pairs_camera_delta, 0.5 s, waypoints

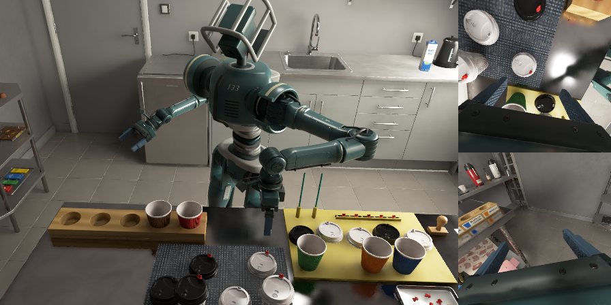R -457 -43 1614, -71 62 -33, -65 -41 64, 110. L 113 201 1090, -3 85 52, 2 -52 85, 105. Base. Camera 898, 3 -85 -52

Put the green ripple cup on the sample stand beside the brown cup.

R: position x=+0 y=+0 z=+0 | L: position x=+127 y=+25 z=-33 rotation rx=+0.0 ry=+0.1 rz=-0.4 | base forward=+0 left=+0 turn_left=+0.0
